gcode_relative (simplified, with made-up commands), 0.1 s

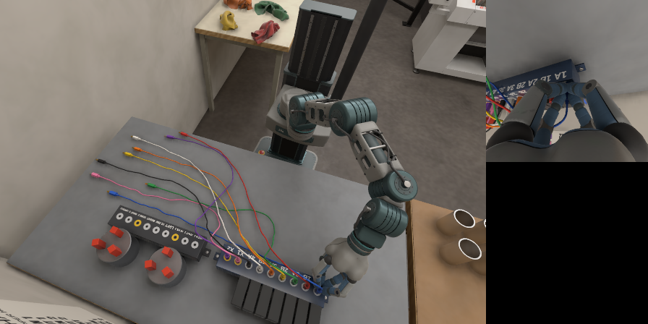R 747 296 72, 53 -15 -84, 77 50 40, 7, tips 0 -10 158, 11 0 159, 0 16 159, -16 0 159. Base. Camera 929 117 806, -52 -22 -83, -42 91 2

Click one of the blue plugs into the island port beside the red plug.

G91 G1 X0.0 Y0.0 Z0.0 A0.0 B0.0 C0.0 S0.0
M100 (thumb) 0.0 7.3 -4.7
M100 (index) -11.3 0.0 -7.7
M100 (middle) 0.0 -11.6 -6.8
M100 (ring) 10.7 0.0 -6.8
M100 (base) -0.2 0.0 0.1
